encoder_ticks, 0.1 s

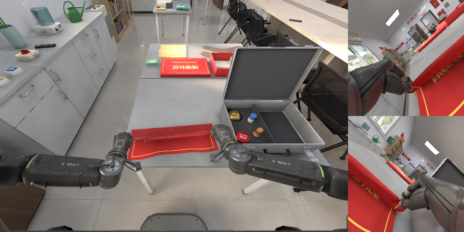R joints 39 60 -83 123 -28 -58 97, 483 -185 836, 53 6 -85, 84 10 53, 0, tips 13 31 106, 19 40 105, 6 41 107, -9 36 47, -19 35 43. L joints 61 58 -114 130 -28 -81 111, 444 195 837, 53 3 -85, -85 -4 -53, 0, tips 12 -31 105, 19 -39 104, 6 -40 106, -8 -36 47, -18 -35 42. Torso joints 712. Base. Head 0 50. Camera 130 0 1378, 64 0 -77, 0 -100 0
2491,2734,1106,3449,1729,1392,3148,0,13,31,106,19,40,105,6,41,107,-9,36,47,-19,35,43,2745,2704,745,3525,1732,1129,3316,0,12,-31,105,19,-39,104,6,-40,106,-8,-36,47,-18,-35,42,712,0,0,2048,2048,2616

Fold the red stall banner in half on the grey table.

2423,2728,1093,3424,1573,1377,3236,0,14,55,96,17,31,100,4,30,100,-9,36,46,-18,35,43,2591,2698,818,3487,1590,1113,3325,0,15,-58,94,16,-29,99,4,-29,99,-8,-36,47,-18,-34,43,712,0,0,2048,2048,2616
